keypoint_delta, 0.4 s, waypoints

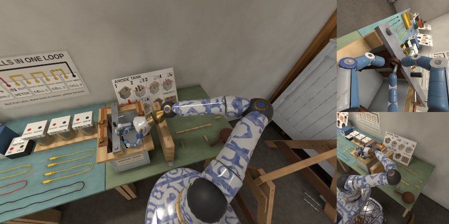R -211 539 333, -86 45 -25, -47 -47 74, 38, tips 0 -27 133, 23 14 132, -23 13 132. Base. Camera 775, 0 74 67, 100 0 0

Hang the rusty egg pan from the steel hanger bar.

R549429502505516511504515525t500497500i503501500m497502500 B500500500
